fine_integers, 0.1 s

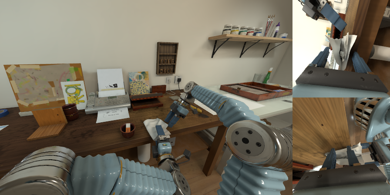R 464 -285 34, 5 53 -85, -100 10 0, 36. L 411 -198 20, 98 -19 0, 0 0 -100, 75. Camera 61 -28 390, 88 -26 -40, -29 -96 0
46403,-28493,3387,-18023,19871,5182,3562,41073,-19762,1959,-11116,13508,-13444,7477

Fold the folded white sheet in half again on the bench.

46407,-28490,3386,-18023,19873,5180,3562,40150,-19510,2287,-11132,13509,-13437,7776
